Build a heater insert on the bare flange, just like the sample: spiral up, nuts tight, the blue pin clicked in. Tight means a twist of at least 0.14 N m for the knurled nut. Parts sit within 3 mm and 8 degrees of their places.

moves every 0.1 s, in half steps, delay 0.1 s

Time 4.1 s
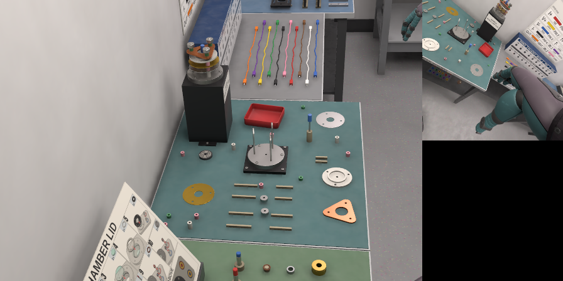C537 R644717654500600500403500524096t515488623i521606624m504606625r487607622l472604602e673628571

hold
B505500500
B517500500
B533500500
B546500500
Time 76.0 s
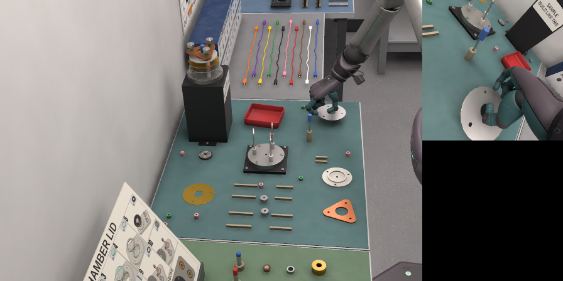C537 R571787665500600500401500483018t517523607i517568608m506544563r490543556l478542552e621659637

R501458496
R498444495
R495434492
R491426488
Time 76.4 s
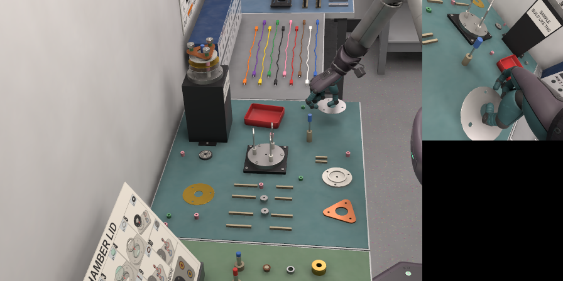C537 R570779665500600500401500483018t517523607i517568608m506544563r490543556l478542552e621653632

R487424484
R483424483
R478430479500504500500
R471442475500508500500
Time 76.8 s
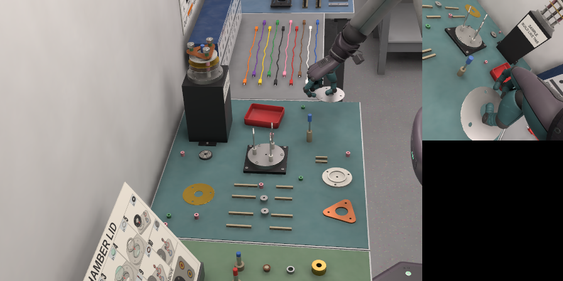C537 R567766662500600500401500483018t517523607i517568608m506544563r490543556l478542552e621646623

R464456470500514500500
R454472464500520500500
R447484459500526500500
R442494455500530500500t499504498m500501499l500500499
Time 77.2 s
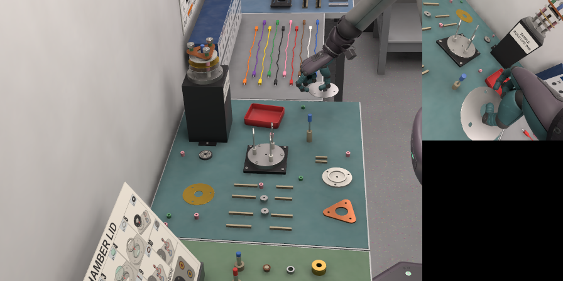C537 R559760656500600500400500495018t517523607i517568608m506544563r490543556l478542552e620641615

R440498455500530500500
R440500455500530500500
R442498453500532500500
R442498453500532500500e472494466
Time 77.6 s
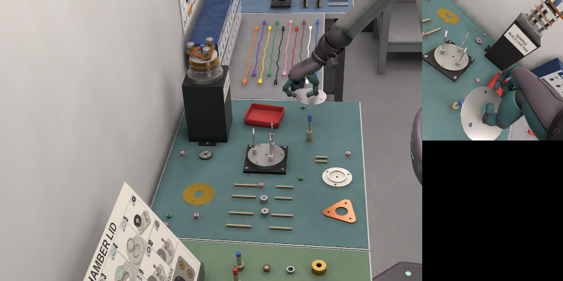C537 R548760648500600500401500514018t517523607i517568608m506545562r490543556l478542551e617640610

R442498453500532500500
R442498455500532500500
R440498455502532501500
R442498455502530501500
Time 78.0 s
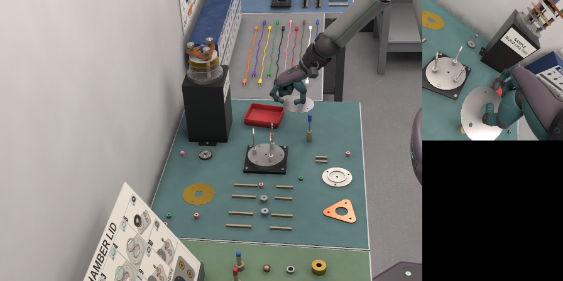C537 R538760640500600500406500533018t517523607i517568608m506545562r490543556l478542551e610640604

R442500455500530500500
R444500456500530500500
R446500457500528500500
R449500458502526501500
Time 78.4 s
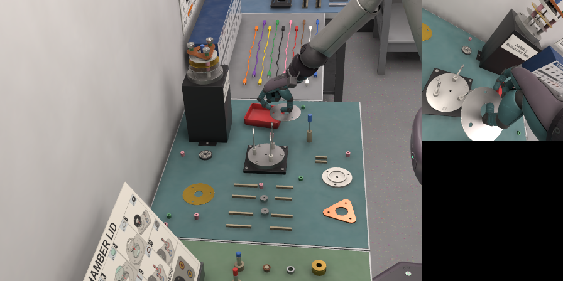C537 R527761633500600499413501550018t517523607i517568608m506545562r490543556l478542551e598641589

R452500461502522501500
R457502465502516501500
R463502472500510500500
R471506479500506500500
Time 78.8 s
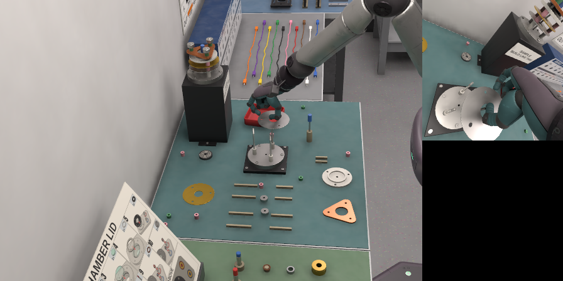C537 R519761626500600500419500559018t517523607i517568608m506545562r490543556l478542551e588646570

R477508481
R482508485
R485506488
R490504492
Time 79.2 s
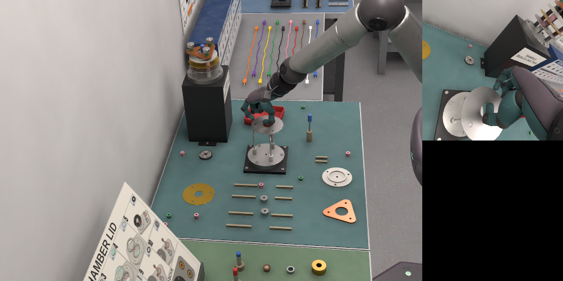C537 R515763623500600500420500560018t517523607i517568608m506545562r490543556l478542551e584650565

hold
R499500497
hold
hold
hold
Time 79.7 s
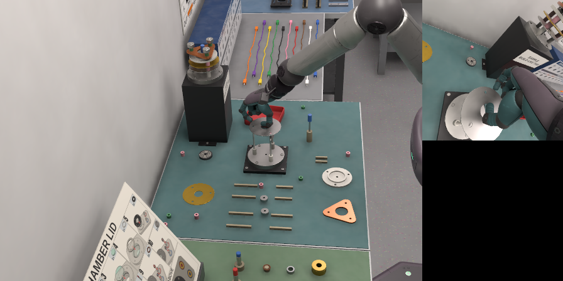C537 R514763622500600500420500560018t517523607i517568608m506545562r490543556l478542551e584650564

hold
hold
R503500503t498504498
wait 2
R504498501
hold
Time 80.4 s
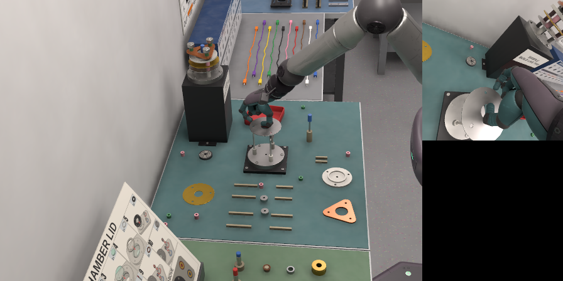C537 R514763623500600500420500560018t516523607i517568608m506545562r490543556l478542551e584650564

hold
hold
R502500501498502499500
R501500503498506499500
R500500500498506499500
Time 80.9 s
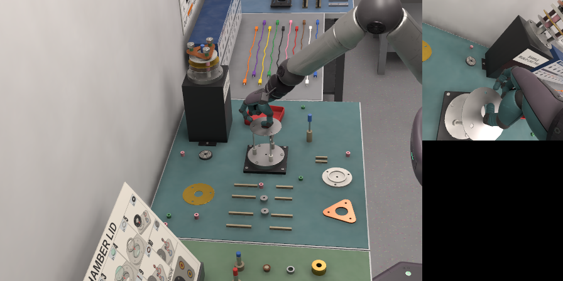C537 R514764623500600499421501561018t516523607i517568608m506545562r490543556l478542551e583651563

R501502503
R502502501
hold
R504500501
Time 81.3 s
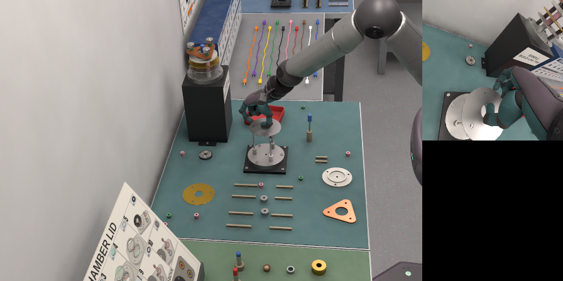C537 R514764623500600499422501562018t516523607i517568608m506545562r490543556l478542551e582652562

R502502501
R502502501
R502502501
hold
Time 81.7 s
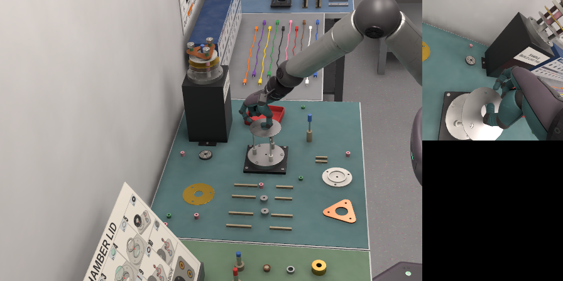C537 R514765623500600499422501562018t516523607i517568608m506545562r490543556l478542551e582652563

R504502501
hold
R501502503t501504498
hold
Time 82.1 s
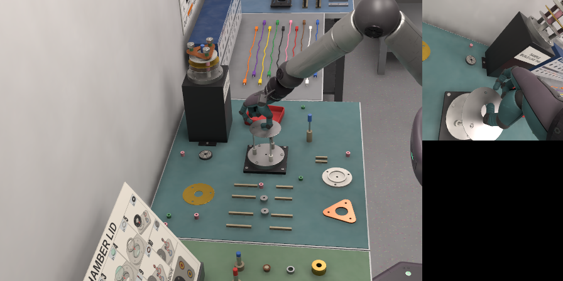C537 R514765623500600499422501562018t516523607i517568608m506545562r490543556l478542551e582652563

R502502501
R504502501
hold
hold
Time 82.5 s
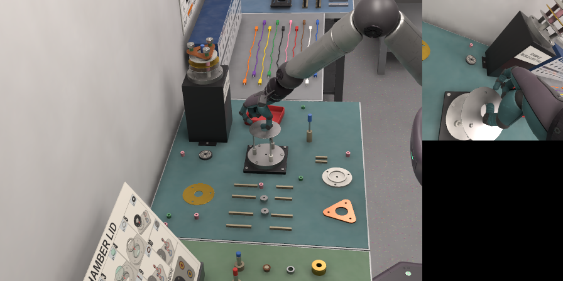C537 R514766623500600499422501562018t517523607i517568608m506545562r490543556l478542551e582652564

R502500501
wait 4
R503502499
R503504499
R502508501
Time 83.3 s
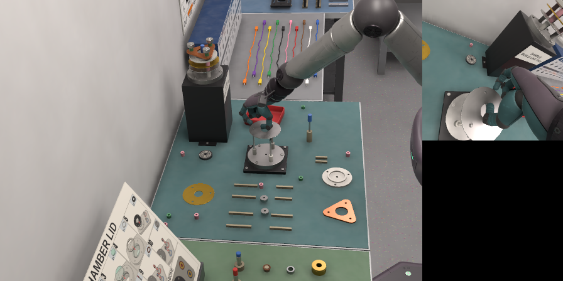C537 R514766623500600499422501562018t516523607i517568608m506545562r490543556l478542551e582652564

R502508501
R502508501
R502508501
R502508501
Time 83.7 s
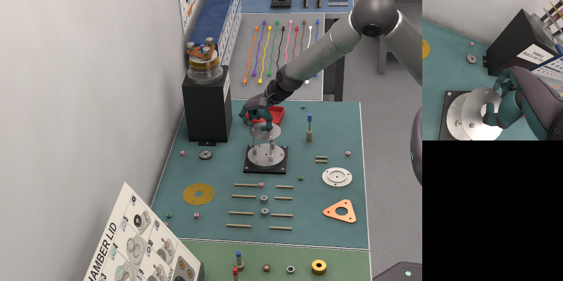C537 R514768623500600499422501562018t516523607i517568608m506545562r490543556l478542551e581652566

R502508501
R502506501
R502504501
R502504501
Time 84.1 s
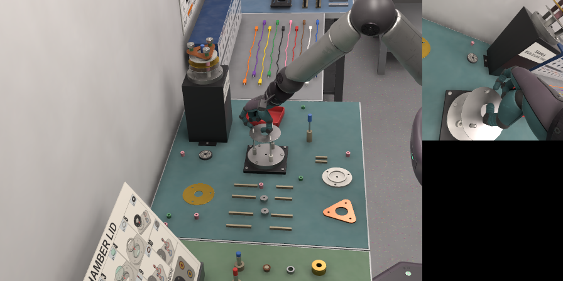C537 R514769623500600499422501562018t516523607i517568608m506545562r490543556l478542551e581653567

hold
R502504501
hold
R502498501
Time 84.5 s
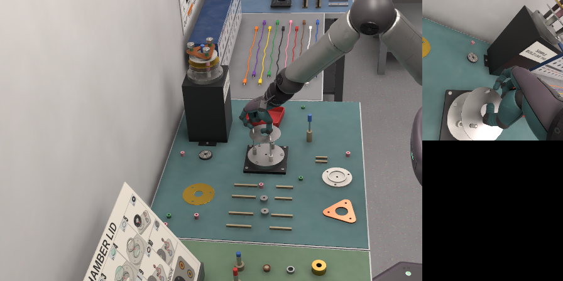C537 R514770623500600499422501562018t516523607i517568608m506545562r490543556l478542551e580653568

hold
hold
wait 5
R504498501
R504500501
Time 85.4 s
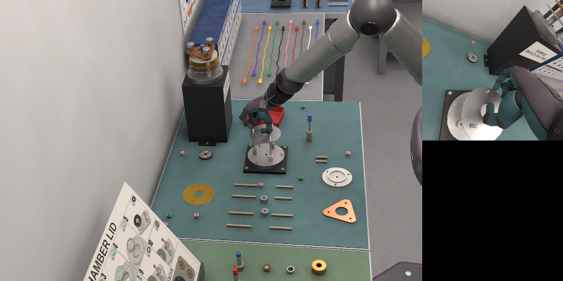C537 R514770623500600499422501562018t516523607i517568608m506545562r490543556l478542551e581653568

hold
R504502501
R504504501
R502498501
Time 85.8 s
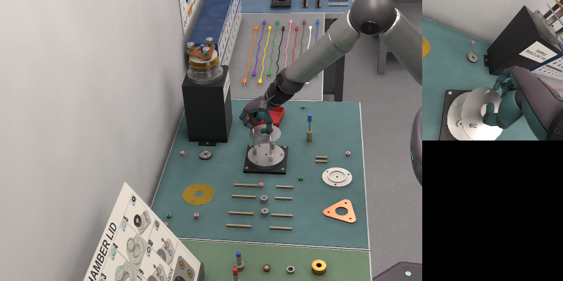C537 R514770623500600499422501562018t516523607i517568608m506545562r490543556l478542551e581652569

hold
Rt501504499i501494498
Rt501503499i500497499
Ri500497500
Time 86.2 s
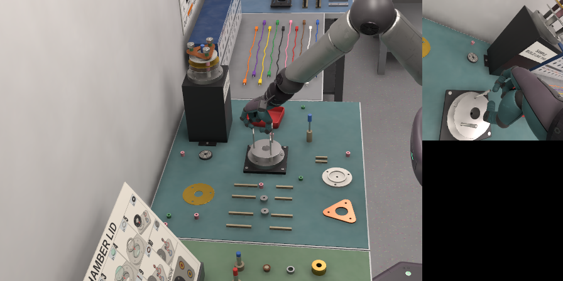C537 R514770623500600499422501562010t517528605i518562606m506545562r490543556l478542551e581653568

Rt500503500
R504500501t500503500i500497500
Rt500503500i500497500
Rt500504501i500497502m500498512r500497510l501497509
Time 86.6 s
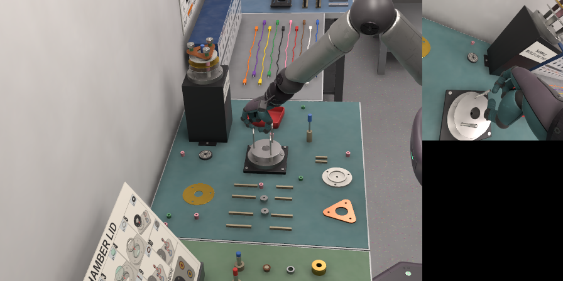C537 R514770623500600499422501562005t517532605i519558606m506545562r490543556l478542551e581653568

Rt500504501i500497502
Ri500496501
Rt500503500i501495500
Rt500503500i501495499
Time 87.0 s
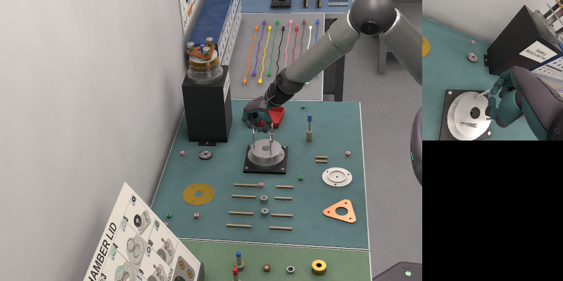C537 R514770623500600499422501562000t517536606i519554608m506543574r490540566l479539560e581653568

Rt500503500
R502494501t500500501i499504500
R502482501t500499500
R502466501t500494500i499510500
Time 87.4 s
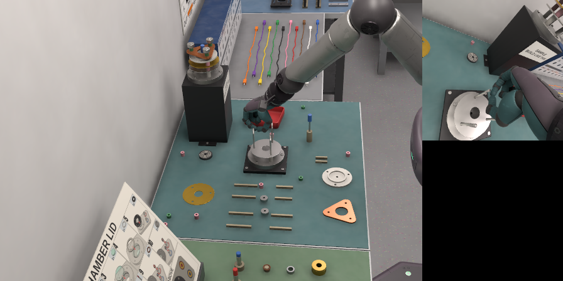C537 R514769623501600499422501562000t517537607i519555608m506543574r490540566l479539560e581652567

R504448501i499507500
R501440498499498502500t500491500i499509500
R494442494499492502500t500492501i499507500
R483454488500484500500t499490500i499509500
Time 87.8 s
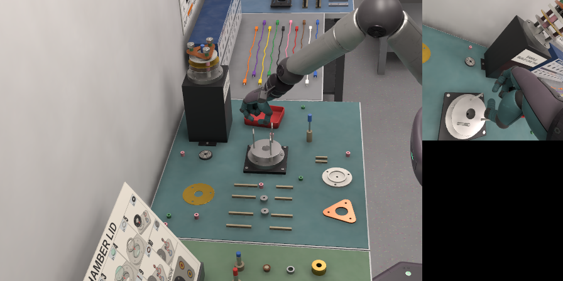C537 R514760622500600499421501561011t517529607i518565608m506543574r490540566l479539560e584650561

R469464480502474501500t499491500i499510500
R464474476502468501500t499493500i499509500
R469482480502472501500t499492501i499508501
R480486486502480501500i499505501
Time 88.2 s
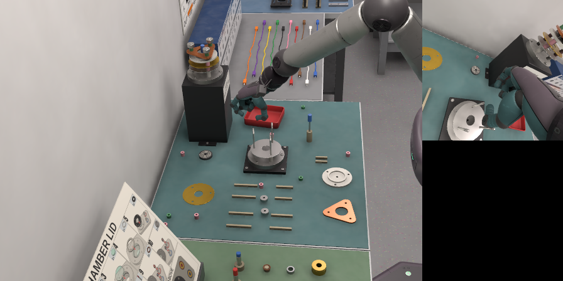C537 R508755618500600500412500547026t516519607i516577608m506543574r490540566l479539560e587648564

R490492492t499496501
R497496497500496500500
hold
hold
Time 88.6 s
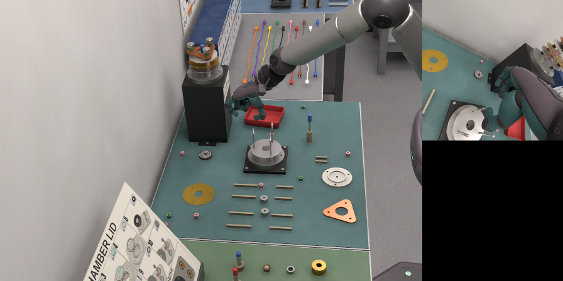C537 R506754617500600500410500543031t515515608i516579609m506543574r490540566l479539560e587648565

hold
Rt500499501i499501502
Rt501496507i499506509
Rt502488513i499515514
Rt501480514i500518513
Rt499478508i501518505
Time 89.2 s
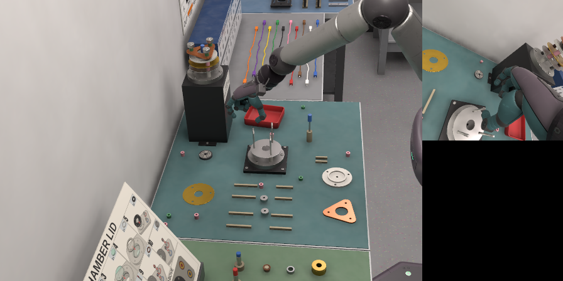C537 R506754617500600500410500543051t517503621i514595623m506543574r490540566l479539560e587648565

Rt501485502
Rt499494499
Rt499498499i500502500
hold
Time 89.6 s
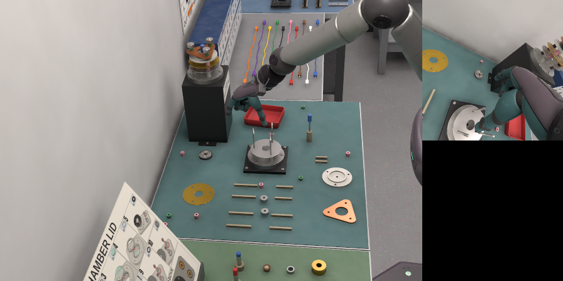C537 R506754617500600500410500543071t516489623i515606623m506543574r490540566l479539560e587648565

Rt499499500
hold
hold
R491500501500496500500t500506502i500496502
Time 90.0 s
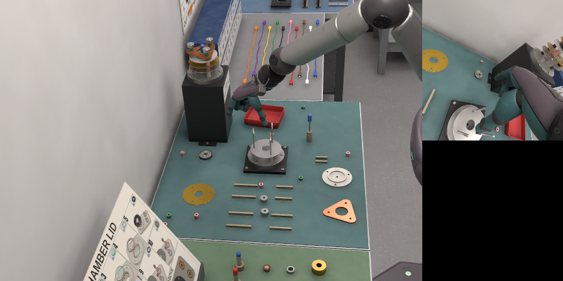C537 R506754617500600500410500543072t515487623i515606624m506543574r490540566l479539560e587648565

R476504502500490500500t500511502i500490502
R452510504500484500500t500511501i500489501e467524520
R432514505499478502500t500511500i500487500e456536528
R417520506499476502500t500509499i500489500e446548531
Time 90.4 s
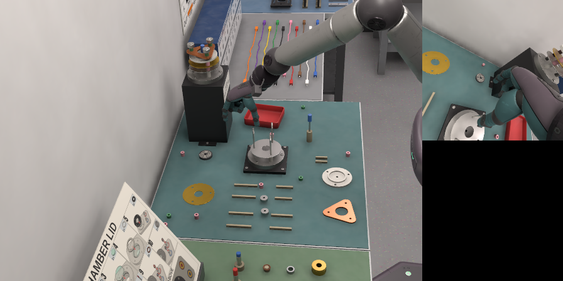C537 R499755617500600500406500535053t515500625i515592625m506543574r490540566l479539560e582651568

R410526512500478500500t500510500i500488500
R409532516500484500500t500512500i500487500
R411538523499490502500t500512500i500488500
R413542528t500510500i500488500
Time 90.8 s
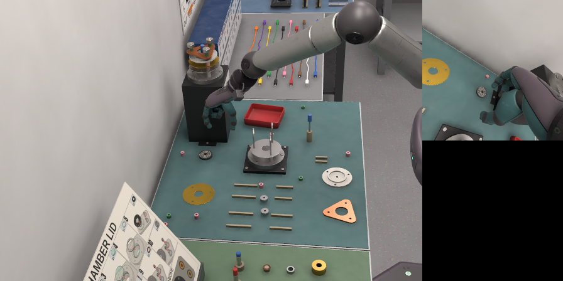C537 R482761620501600500403501525031t515514625i515577625m506543574r490540566l479539560e571663573

R414544531t500509500i500495500
R414544532t500508500i500495500
R418544532t500501499i500496499r500500499
R428542529t500502500i500497500r500501500
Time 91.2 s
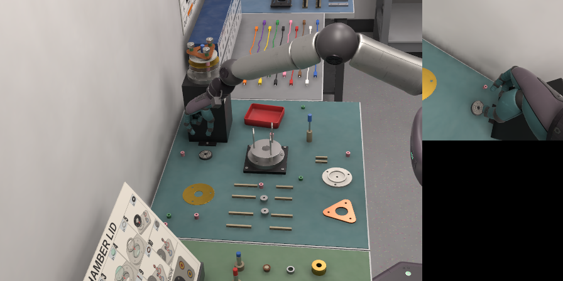C537 R466769625501600500403501524018t515523624i515569625m506543574r490540566l479539560e561680578

R439540527t500502500i500497500r500500499
R456536522t500508499i500494499m500500497r500500498l500501498
R470534519t500501500i500499500m500501500r500499500l500501500
R479530516t499500500i500502500m500500501r500500501
